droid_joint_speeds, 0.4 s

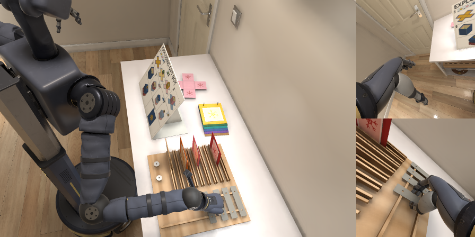R joints -47 29 58 103 55 -55 -4, 203 -653 26, 0 0 -100, 82 -57 0, 22, tips 15 28 124, 24 64 126, 6 65 125, -9 40 59, -21 40 53. L joints 61 124 -41 142 101 -58 30, 317 374 342, 0 0 -100, -100 0 0, 96, tips 15 12 123, 21 -106 124, 4 -106 125, -13 -107 122, -28 -104 102. Torso joints 720. Base. Camera -168 -729 1002, 50 38 -78, 66 -75 6

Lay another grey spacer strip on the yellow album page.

[-0.01, 0.10, 0.07, 0.03, 0.04, -0.10, 0.06, 0.92, 0.000, 0.000, 0.000, 0.000, 0.000, 0.000, 0.000, 0.000, 0.000, -0.002, 0.002, -0.003, -0.001, 0.001, -0.003, 0.00, 0.00, 0.00, 0.00, 0.00, 0.00, 0.00, 0.00, 0.000, 0.000, 0.000, 0.000, 0.000, 0.000, 0.000, 0.000, 0.000, 0.000, 0.000, 0.000, 0.000, 0.000, 0.000, 0.000, 0.000, 0.000, 0.000]
